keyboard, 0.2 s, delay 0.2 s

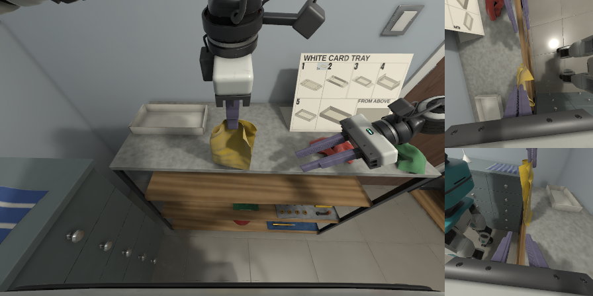R 228 346 258, -79 61 2, 3 1 100, 36. L 23 221 274, 6 97 23, -2 24 -97, 2. Base. Head 0 49. Camera 1354, 0 75 66, 100 0 0

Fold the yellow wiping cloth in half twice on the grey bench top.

L> f1 s2 k3 x2
